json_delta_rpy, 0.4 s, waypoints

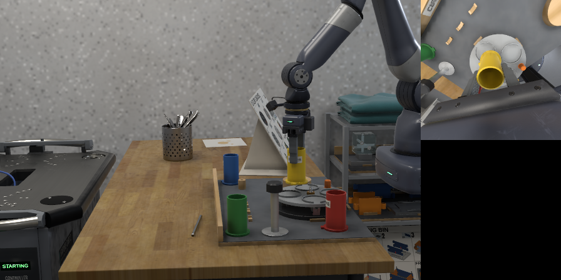R 428 57 164, 0 0 -100, -47 -88 0, 49. Base. Camera 752 1704 534, -5 -98 -19, -100 6 -3

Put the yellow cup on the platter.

{"arm": {"position": {"x": -24.8, "y": 42.1, "z": -0.2}, "rotation": {"roll": -0.3, "pitch": 0.0, "yaw": 14.1}, "grip": 0.40}}
